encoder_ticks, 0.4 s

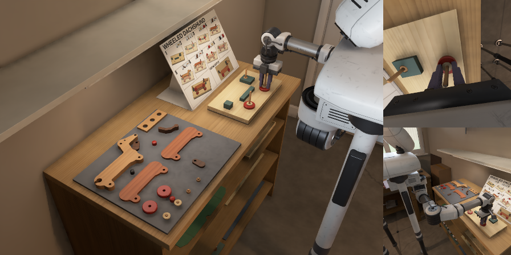R joints 99 92 -89 95 -88 91 -94, 576 -422 50, 0 0 -100, -100 1 0, 23. Torso joints 620. Base. Camera 88 900 956, 42 -64 -64, -84 -54 -1
3174,3099,1037,3127,1052,3082,983,23,620,0,0,2048

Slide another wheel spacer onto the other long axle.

3174,3098,1036,3128,1051,3080,983,38,620,0,0,2048
